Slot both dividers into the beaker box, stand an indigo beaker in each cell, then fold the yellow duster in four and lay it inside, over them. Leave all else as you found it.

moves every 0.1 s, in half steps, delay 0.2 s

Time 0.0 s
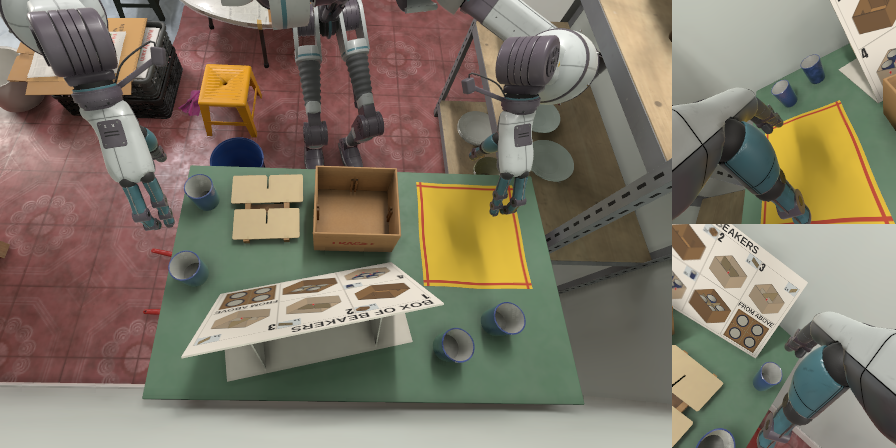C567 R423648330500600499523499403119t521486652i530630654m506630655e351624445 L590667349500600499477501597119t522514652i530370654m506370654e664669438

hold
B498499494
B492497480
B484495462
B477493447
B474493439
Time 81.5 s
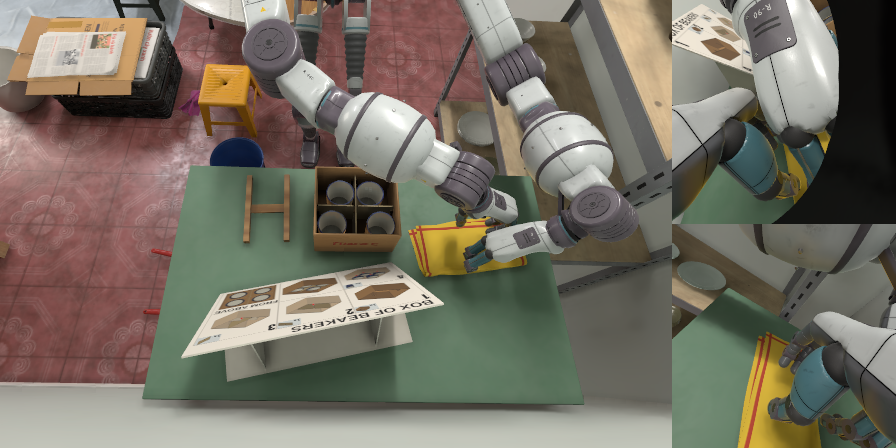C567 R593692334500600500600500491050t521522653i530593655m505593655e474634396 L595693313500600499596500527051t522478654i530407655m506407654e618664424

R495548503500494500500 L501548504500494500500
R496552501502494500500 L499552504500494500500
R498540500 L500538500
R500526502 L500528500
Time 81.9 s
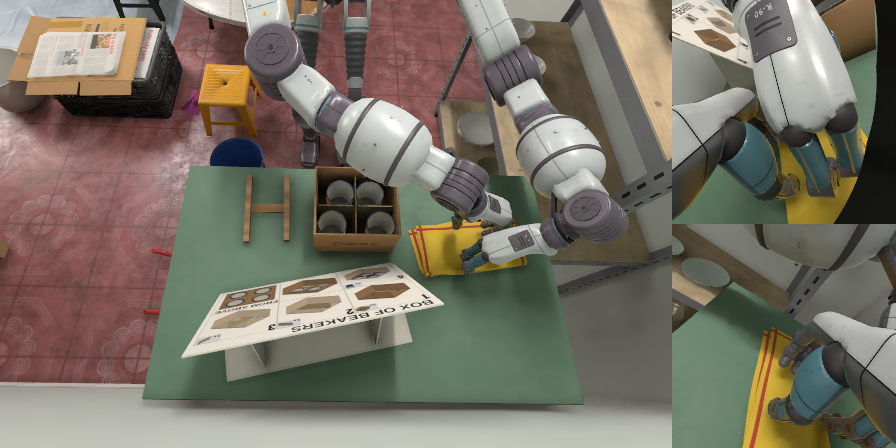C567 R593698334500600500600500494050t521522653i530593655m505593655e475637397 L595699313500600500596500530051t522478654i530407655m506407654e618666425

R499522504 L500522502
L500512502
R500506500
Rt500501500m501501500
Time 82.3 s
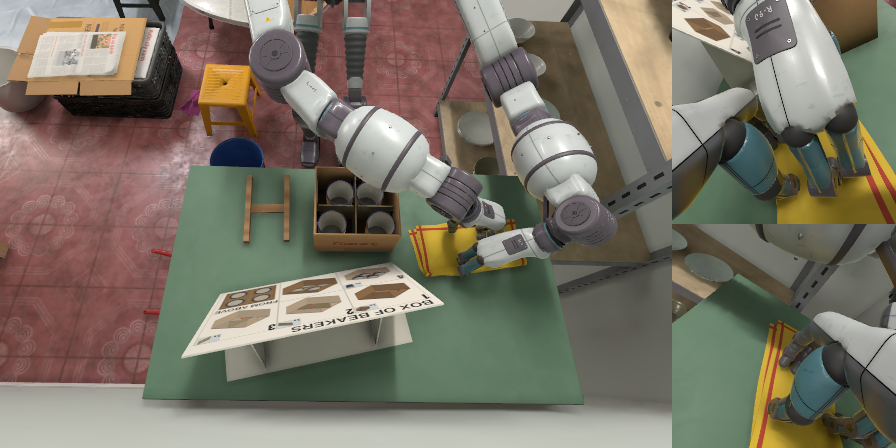C567 R593704334501600500600499495050t521522653i530593655m505593655e476641398 L595704313500600500595500530050t521478654i530407655m506407654e617668426

Lt500499499
Rt500503500i500497500m501498500 Lt500498499i500502500m500501500
Rt500506500i500494500m500495500 Lt500495500i500505500m500505500
R500506498
Rt500505500i500494500m500495500 L502504500t500496500i500505500m500505500
Rt500505500i500494500m500495500 Lt500496500i500505500m500505500
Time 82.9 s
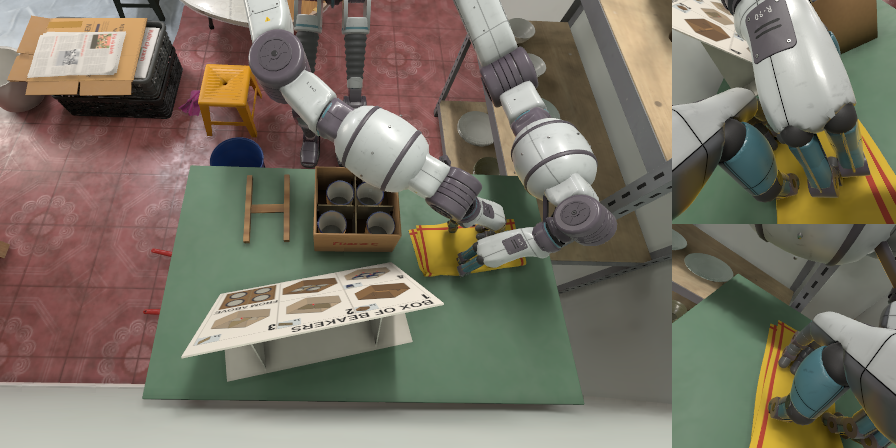C567 R593704334501600500600499495046t521524653i530591655m506591654e476641398 L595704313499600500595501530047t521476653i530408655m506408654e617669426

Ri500494500m500495500 Lt500496500i500505500m500505500
Rt500505500i500493500m500495500 Lt500496500i500505500m500505500
Rt500505499i500493499m500495500 Lt500496500i500505500m500505500
Rt500505499i500493499m500495500 Lt499496500i500505500m500505500
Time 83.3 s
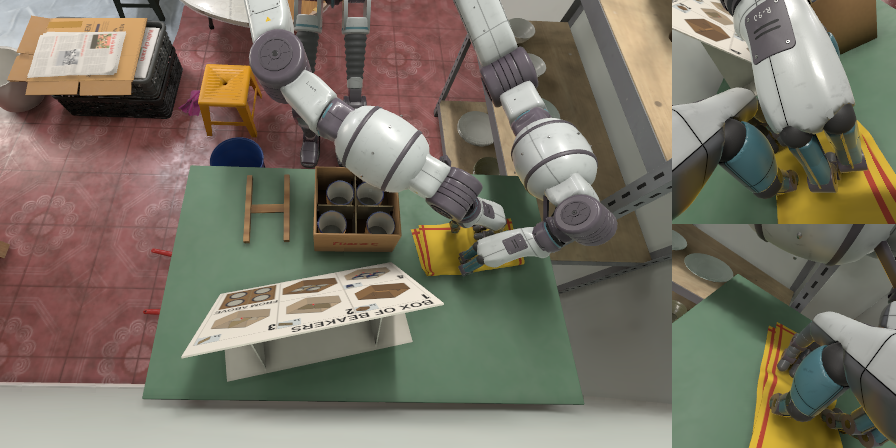C567 R593704334501600500600499495035t521530654i530585655m506585654e476641398 L595704313499600500595501530036t522471653i530414655m506415654e617669426

Rt500505500i500493500m500495500 Lt499495500i500505500m500505500
Rm500496500 Lt499495500i500505500m500505500
Rt500503500i500495500m500496500 Lt500495500i500505500m500505500
Rt500505500i500493499m500495500 L500506498t500495500i500505500m500505500
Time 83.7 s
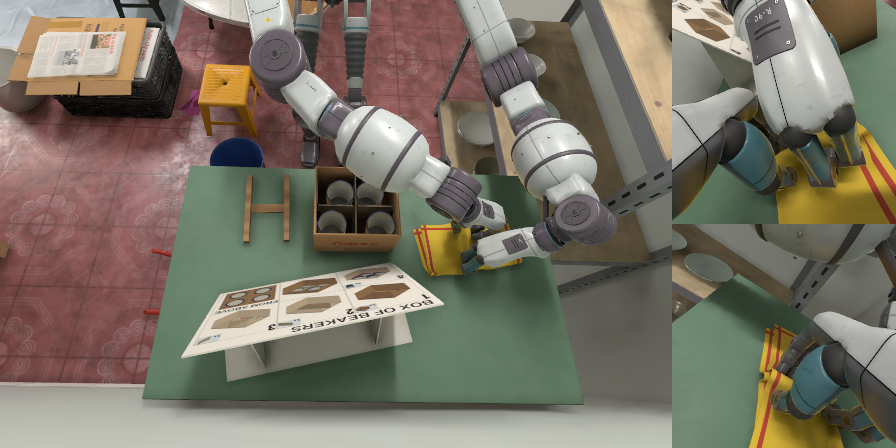C567 R593704334501600500600499495023t522535653i530577655m506579654e476641398 L595704313499600500595501530026t522467653i530419655m506421654e617669426

Rt500505500 Lt500495500i500506500m500505500
Rt500505500i500495500m500496500 Lt499495500i500506500m500505500
Rt500506500i500495500m500496500 Lt499495500i500506500m500505500
Rt500506500i500495500m500496500 Lt499495500i500506500m500505500
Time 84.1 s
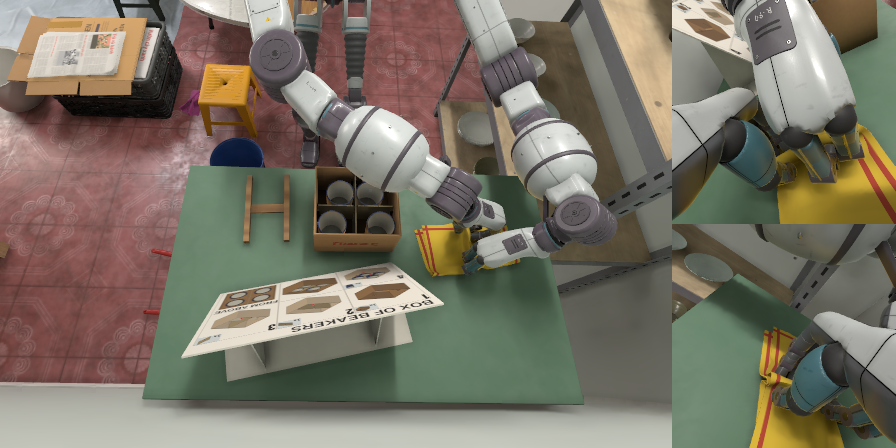C567 R593704334501600500600499495013t522539653i530571655m506574654e476641398 L595704313499600500595501530014t522461654i530425655m506427655e617668426

Rt500506499i500494499m500495500 Lt499494500i500506500m500505500
Rt500507499i500494499m500495500 Lt499494500i500507500m500505500
Ri500494499m500495500 Lt499494499i500507499m500505500
Rt500505500m500495500 Lt499493499i500507498m500505499
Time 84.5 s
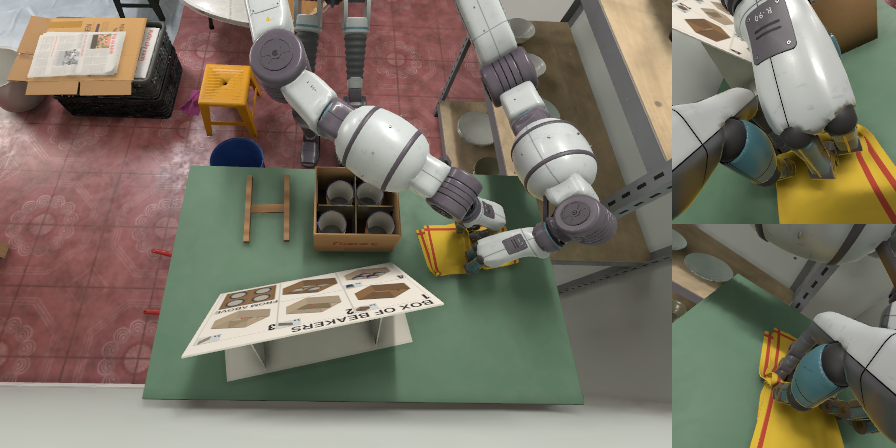C567 R593704334501600500600499495004t521544654i530566655m506569654e476641398 L595704313500600500595501530003t522456654i530431655m506433655e617668426

Rt500501500i500499500m500495500 Lt499492498i500507498m500502499
Rt500503499i500497499m500499499 Lt501480493i499514495m500505497
R500508500500500500500t501515495i499490496m500496497 Lt502470488i499522491m500509495
Rt503526491i499483493m501493496 Lt503466486i498525490m501510495
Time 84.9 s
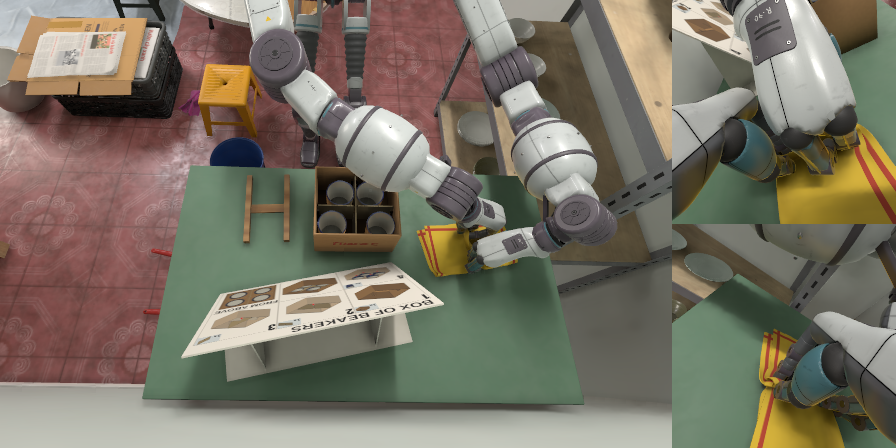C567 R593703334501600500600499495000t521545654i530564655m506565655e476641398 L595704313500600500595500530000t522454655i530434656m506436655e617668426

Rt504533487i498478490m501489495
hold
hold
hold
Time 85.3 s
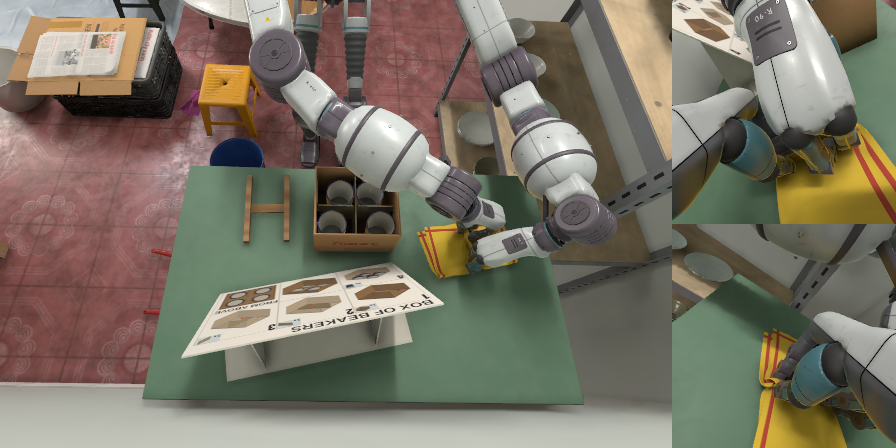C567 R593704334501600500600499495000t521546654i531564655m506565654e476641398 L595704313500600500595500530000t523454655i530436655m506439653e617668426

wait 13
R500506500
L502504500
R500504500
R500502500 L502502498
R500500500 L500500498
L500500500
R500494500 L500494500i496523490
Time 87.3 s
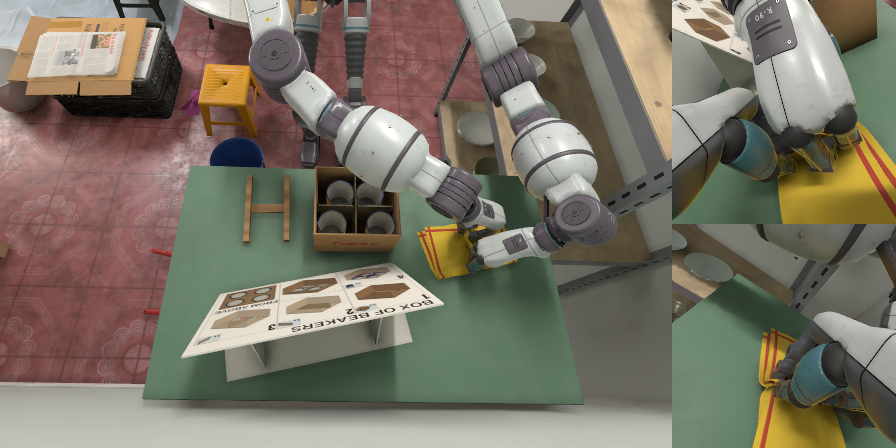C567 R593703334501600500600499495000t521546654i532563655m506564654e476641398 L595704313500600500595500530000t524454655i532436655m507440653e617668426

R500472500e494478492 L496472499
R498446500e489462487 L493446496
R496432499e485446484 L490430498
R494432499e487446485 L490432500
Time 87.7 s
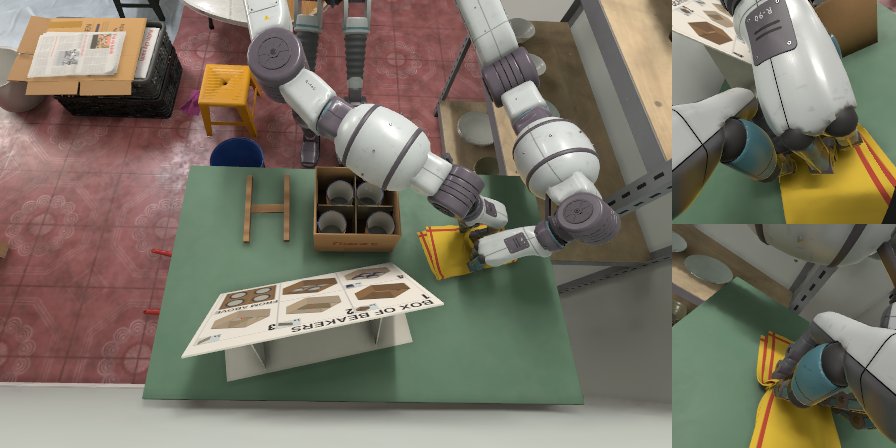C567 R593700334501600500600499495000t521547654i532563655m506563654e475639398 L595700313500600500595500530000t524454655i531436655m507440653e618668426

R496434499e491454488 L488436497
R498442500e494466490 L491442496
R500464500 L494464499
hold
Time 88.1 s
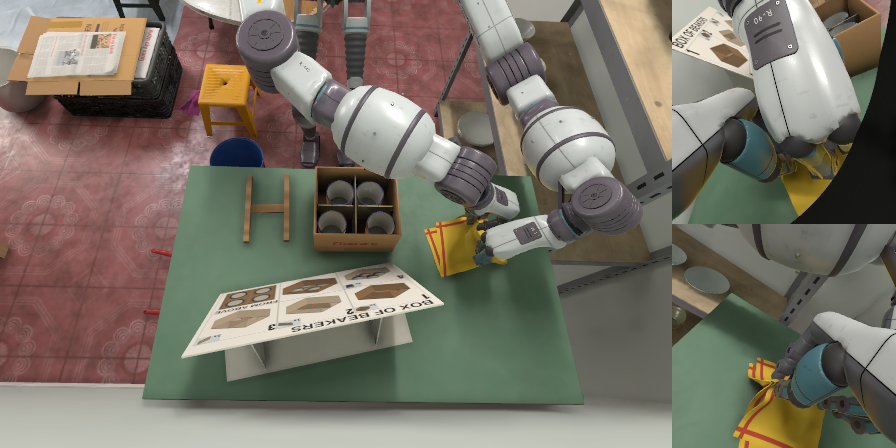C567 R592686334501600500600499495000t521547654i532563655m506563654e472629395 L592686313500600500595500530000t524454655i531436655m507440653e618663424

hold
hold
R500500500
hold
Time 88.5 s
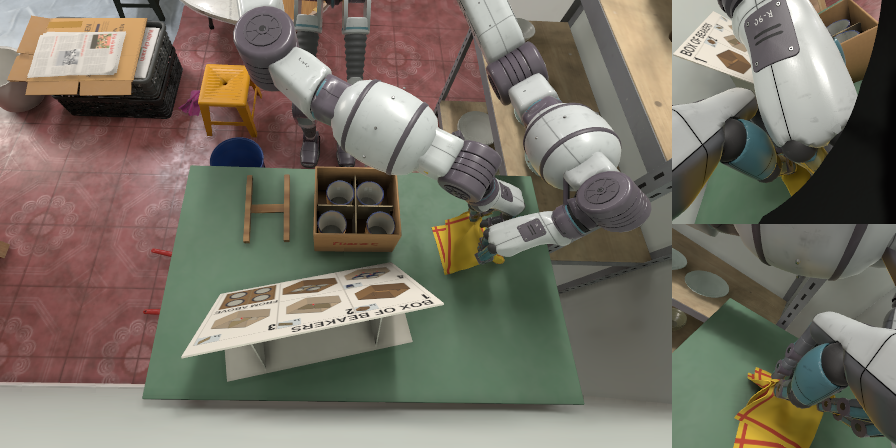C567 R592683334501600500600499495000t521547654i532563655m506563654e472626394 L592683313500600500595500530000t524454655i531436655m507440653e618662423

hold
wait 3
R494468499 L492466498
R486434499 L484432496
R478412499e474452490 L475410500
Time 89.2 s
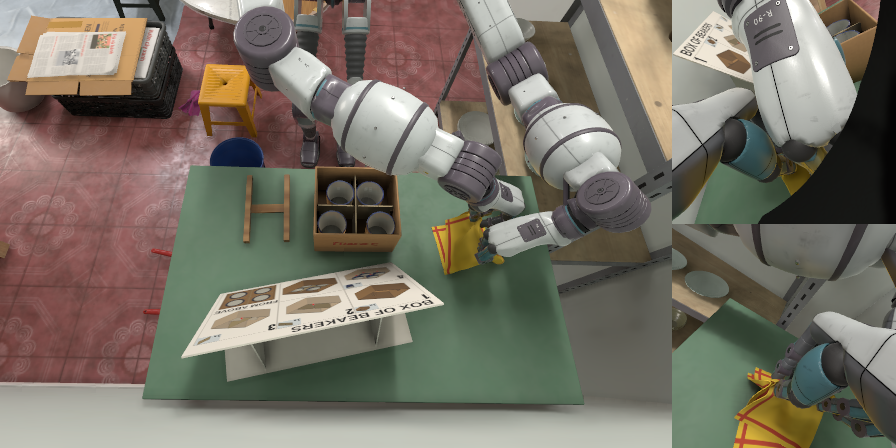C567 R592682334500600500600500495000t521547654i532563655m506563654e472626394 L592683313500600500595500530000t524454655i531436655m507440653e618662422

R468416507e461454489 L466418507
R453432518500504500500e433462489 L448432519500504500500
R436450530502508500500e408472489 L432452530502506500500
R423470542502508500500e393482494 L419474541502508500500
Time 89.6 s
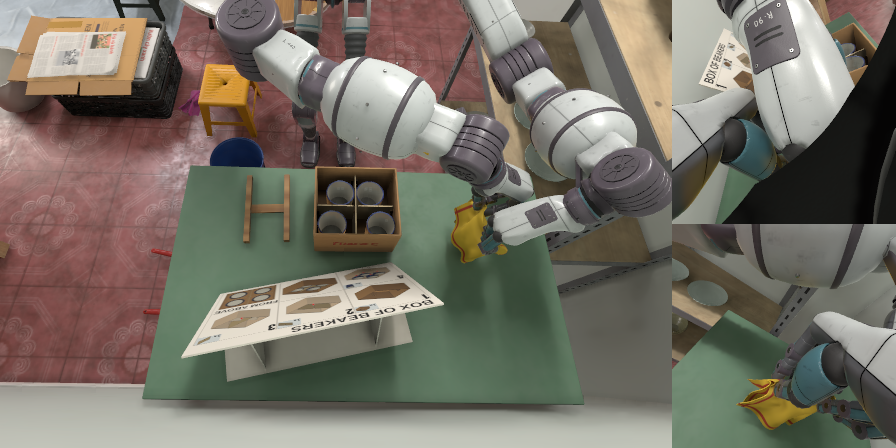C567 R587665335501600500600499494000t521547654i532563655m506563654e466618392 L586665314500600500595500530000t524454655i531436655m507440653e617657419

R417482549502508500500e389490499 L412488545500508500500
R417490551502510500500e388490505 L411492547500508500500e502518511
R417492551502510500500e393488510 L413494550502508500500e504510509
R416494546502508500500e396490515 L415496548502508502500e493514505
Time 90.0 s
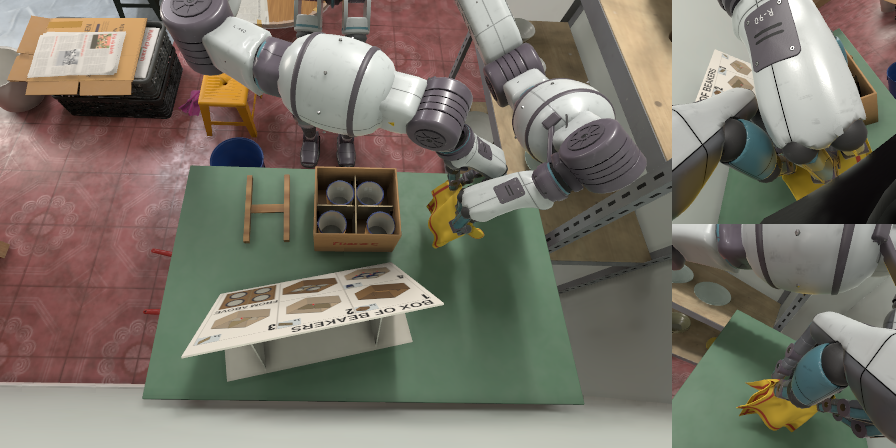C567 R570660344500600499599499488000t521547654i532563655m506563654e445614391 L569660322501600499597500525000t524454655i531436655m507440653e615660419

R414498542502508500500e401494518 L410500543502508502500
R413510531504506501500e407502522 L408510532502508502500
R414518519504504501500e412510525 L409518520
R416524508e420516527 L410526508
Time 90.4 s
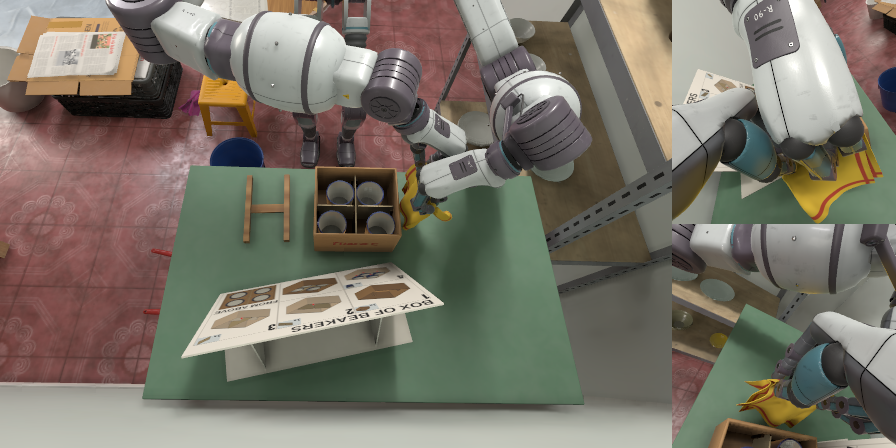C567 R553659353501600499598499481000t521547654i532563655m506563654e423612394 L551659332501600499598499520000t524454655i531436655m507440653e614663421

R420530502e433520526 L416532501
R426532500e436518527 L422532499
R431532498 L428534500
R436532500 L434534499
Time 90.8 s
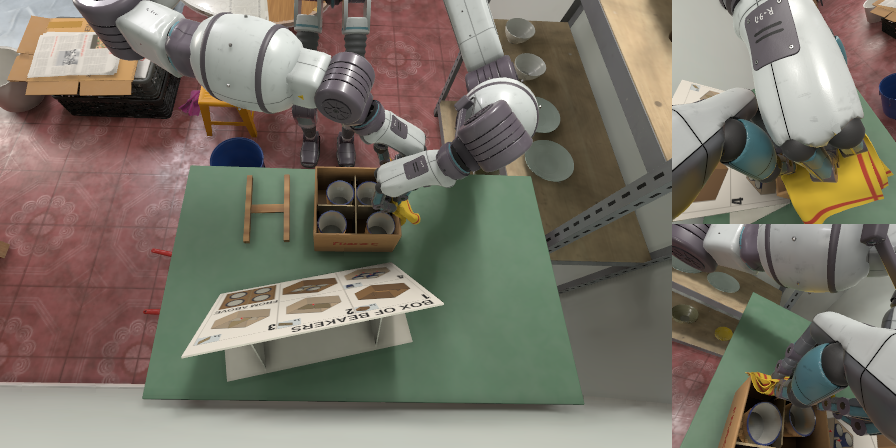C567 R535664355501600500598499480000t521547654i532563655m506563654e406615399 L533664334500600500598500518000t524454655i531436655m507440653e606668418

R441530499 L439532498
R449530501 L447532498
R455532500e465512521 L451532499
R461530499e469508518 L459532501
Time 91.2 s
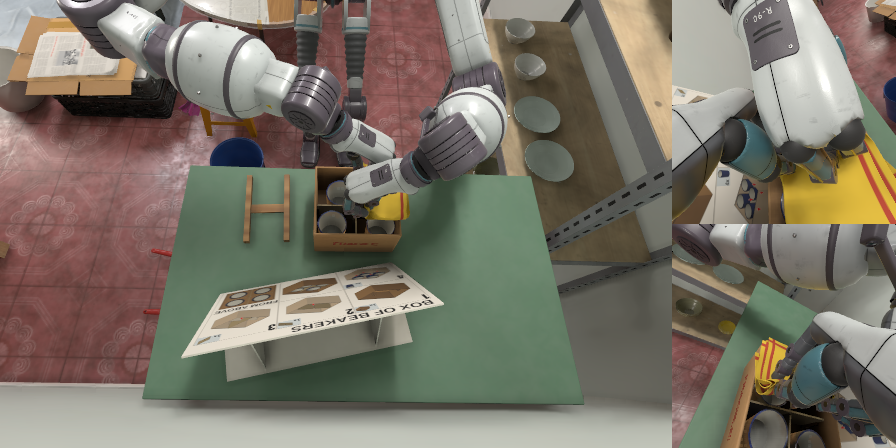C567 R522671355501600500598500480000t521547654i532563655m506563654e395619405 L520671333500600500598500518000t524454655i531436655m507440653e598671417

R465530500 L465530500
R467532501 L467532501
R469528501 L469530499
R480518499 L480520499
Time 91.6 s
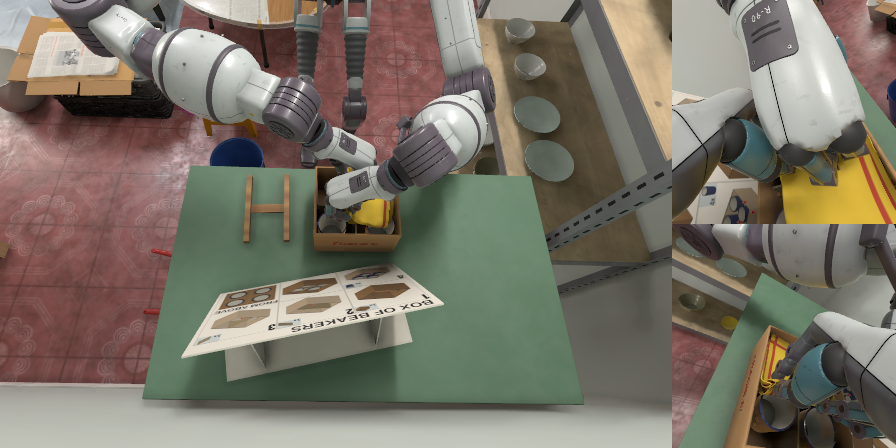C567 R514677355500600501598500480000t521547654i532563655m506563654e388622408 L511678333500600500598500518000t524454655i531436655m507440653e593675417

R492506500
hold
L502500500
hold
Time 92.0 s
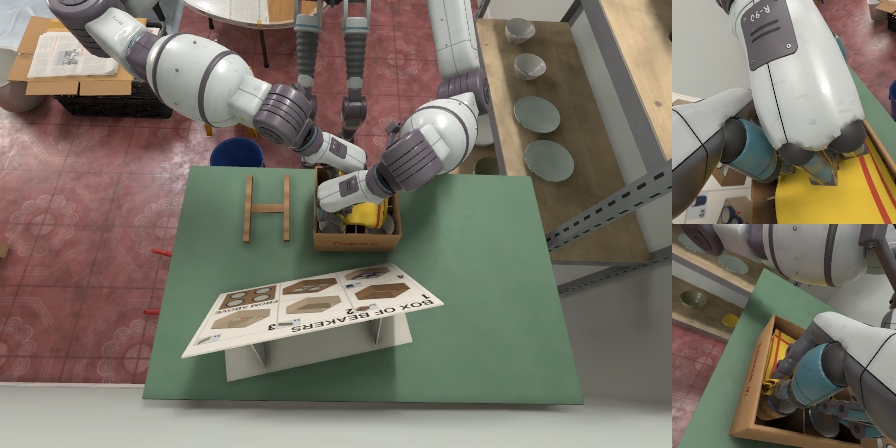C567 R510680354501600501598500480000t521547654i532563655m506563654e385624411 L507681333500600500598500518000t524454655i531436655m507440653e590676417

R500500500
hold
hold
R501500496 L501500494
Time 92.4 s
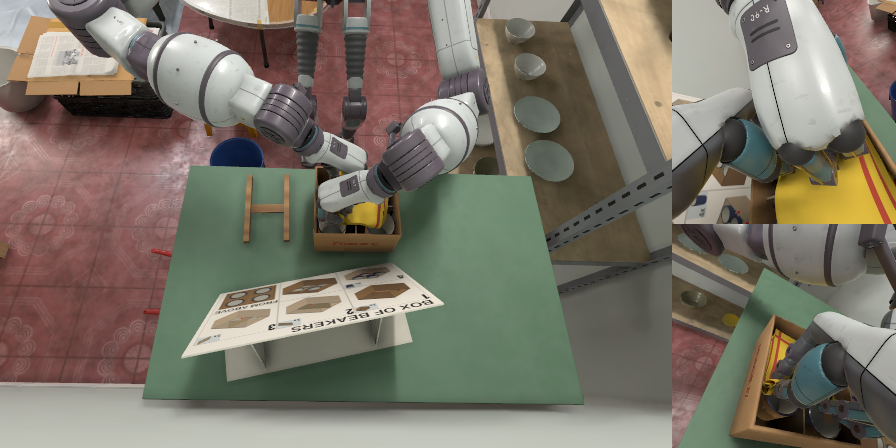C567 R511680355500600501598500480000t521547654i532563655m506563654e385624411 L508681333500600500598500518000t524454655i531436655m507440653e590677417

R500500492 L500500490
R501500488 L499500487
R501500488 L501502488
R500500492 L502500492
hold
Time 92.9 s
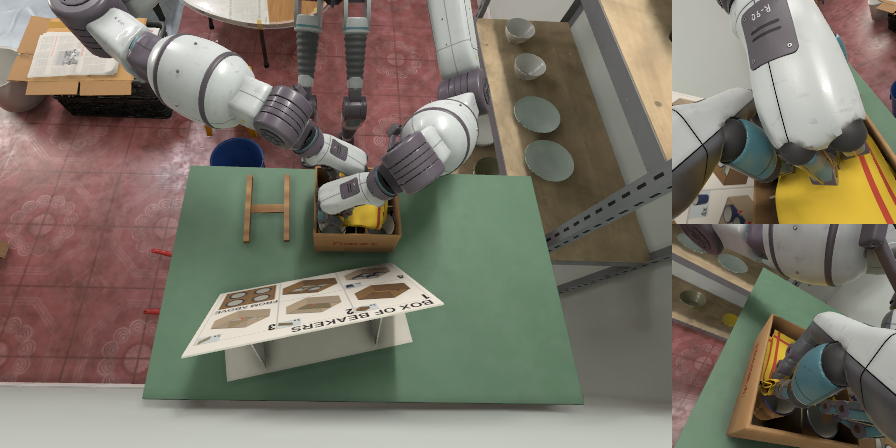C567 R511680353500600501598500480000t521547654i532563655m506563654e386624410 L508681332500600500598500518000t524454655i531436655m507440653e590676416

L500500500
hold
hold
R500500500498500500500t504528488i496481492m500494496 Lt501468487i497521491m500505497
Rt502515494i497493496m500502498 Lt500482493i498508496m499496499
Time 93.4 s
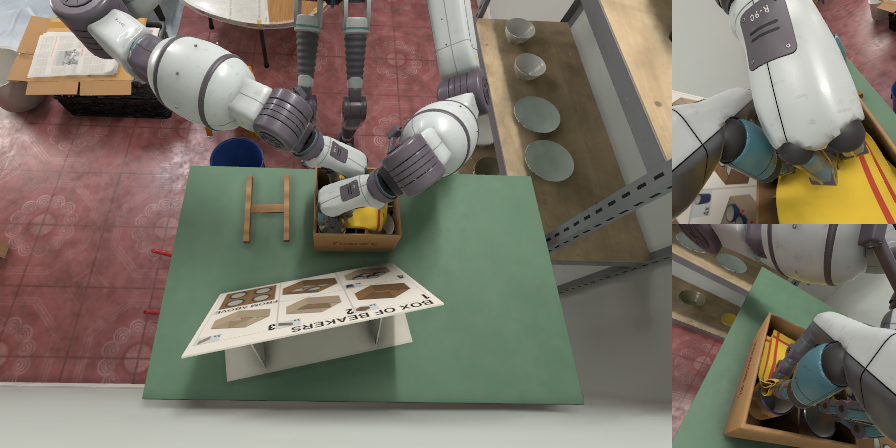C567 R511680352500600501598500480000t521547654i532563655m506563654e387624410 L508681331500600500598500518000t524454655i531436655m507440653e589675416

Rt501498499i498509500m500511501 Lt498500498i498492500m499487501
Rt501491500i499515501m500514501 Lt497509499i498492498m499487501
Rt502488501i498518501m500513502 Lt498512500i499486499m500484502
Ri499510500m500507501 Li499489499m500491501
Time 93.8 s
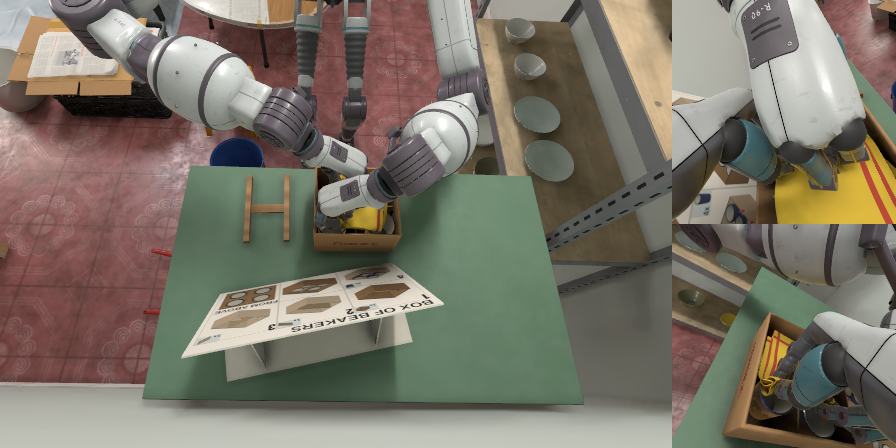C567 R511680352500600500598500480000t520548652i531567655m506569654e386624410 L508681331500600500598500518000t522452653i530431655m506432653e589675416

Rt500497500i499502499m500502500 Lt500503500i499494500m500496500
Li500500501
L500498500i500502501
R498496502 L500494500
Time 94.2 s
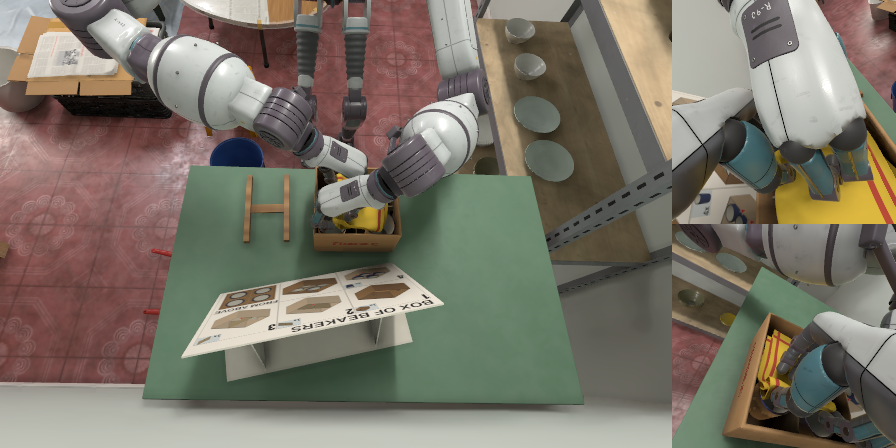C567 R511680352500600500598499480021t522537653i530579655m506579655e386624410 L508681331500600500598500518022t521463653i529420654m506421654e589675416

R496494501 L498490500
R494492501 L498490500
R496492501 L498490500
R496492501 L500490500
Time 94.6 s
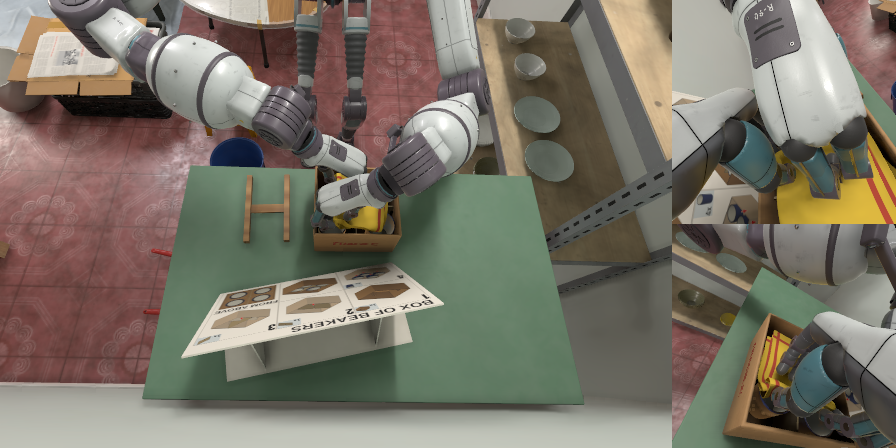C567 R510679352500600500598500480021t522537653i530579655m506578654e386624410 L508680331500600500598500518020t521463653i529422655m506422654e589675416

R496492501 L500480500
R494492501 L500462500
R496478501e496484501 L502442498
R498454500e498472498 L513430497
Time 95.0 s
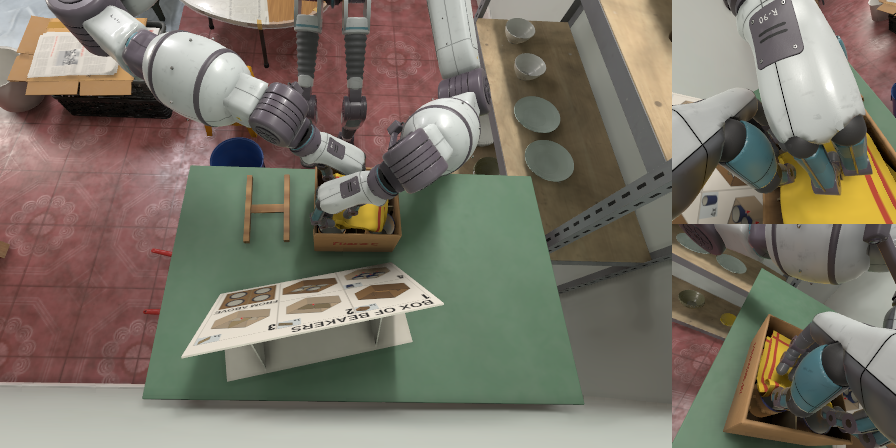C567 R509678352501600500598499480021t522537653i530579655m506578654e385623411 L508677331500600500598500518020t521463653i529422655m506422654e589674415

R492430506e491462502 L530428493
R479420522e476464513 L554438490
R460418538e457462527 L569448485
R447430552e444466538 L573456486
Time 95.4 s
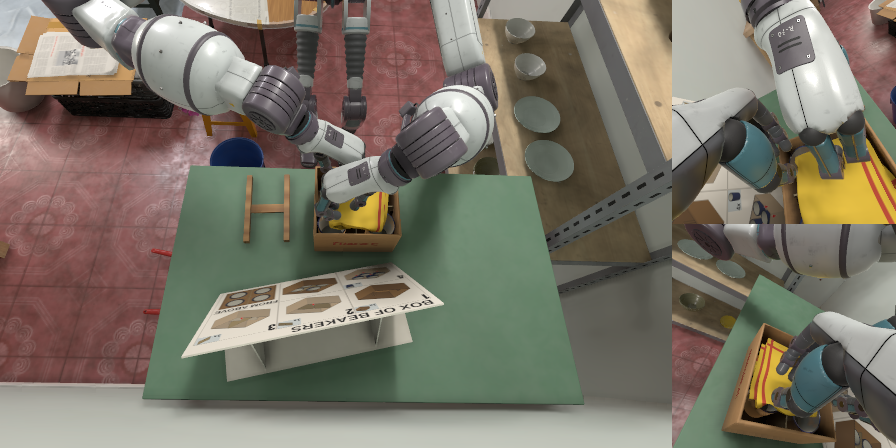C567 R508667353501600500598499480021t522537653i530579655m506578654e384618411 L512663330500600500598500518020t521463653i529422655m506422654e590667411

R442442555e441472544 L567460487
R448454550e449480542 L554464488
R463466537e464486531 L539476490
R482484516 L520486494
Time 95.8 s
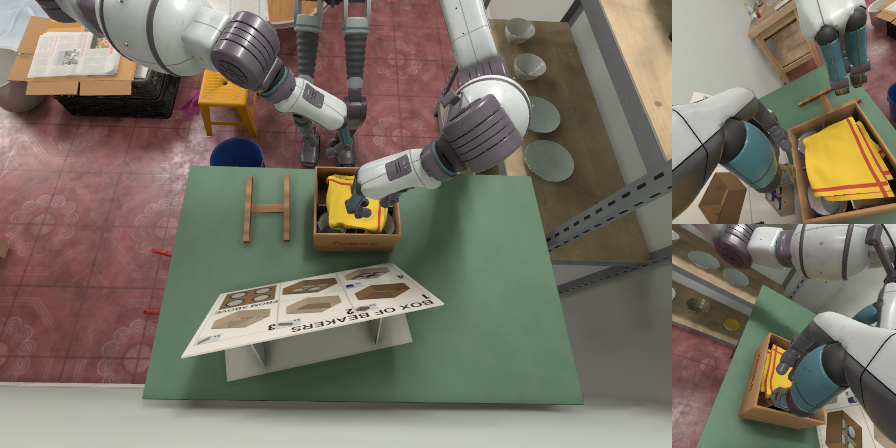C567 R497653364501600499598499480021t522537653i530579655m506578654e373611418 L526653327499600500598501518020t521463653i529422655m506422654e596661410

hold
hold
hold
hold
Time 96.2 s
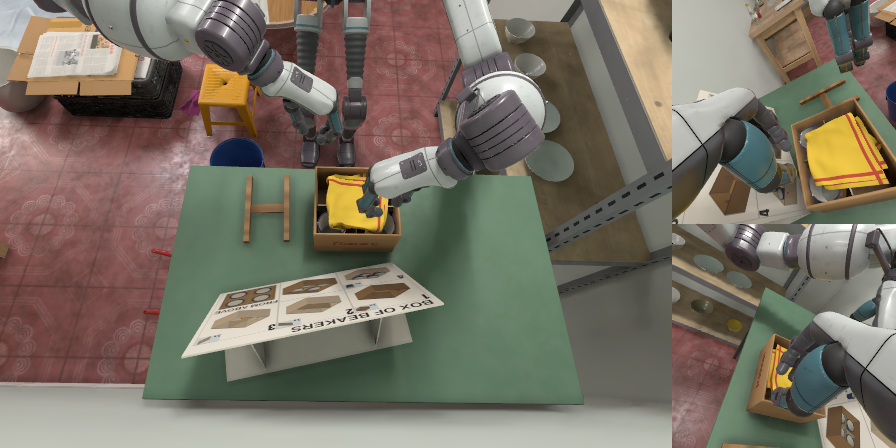C567 R494650367501600500598499480021t522537653i530579655m506578654e368610423 L530651326500600500598500518020t521463653i529422655m506422654e599659410

hold
hold
R500500500
hold
